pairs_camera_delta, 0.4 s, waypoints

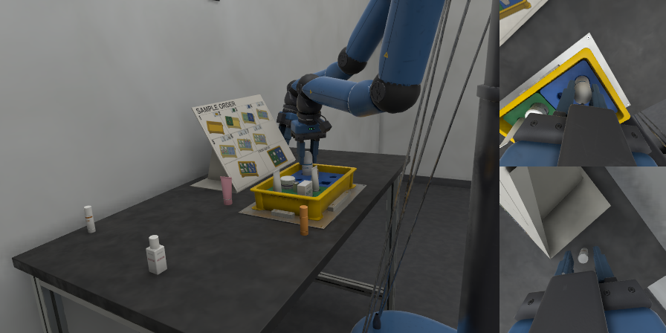R 136 -102 1572, -24 96 10, -46 -21 87, 40. L 177 -23 1169, 3 91 42, 97 -12 19, 30. Base. Camera 1167, -6 -96 -26

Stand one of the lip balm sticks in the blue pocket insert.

R: position x=+1 y=+10 z=+3 rotation rx=-0.1 ry=-0.4 rz=+0.1 grip=-40 | L: position x=+1 y=+10 z=+3 rotation rx=+0.1 ry=+0.0 rz=+0.1 grip=+13 | base forward=+0 left=+0 turn_left=+0.0
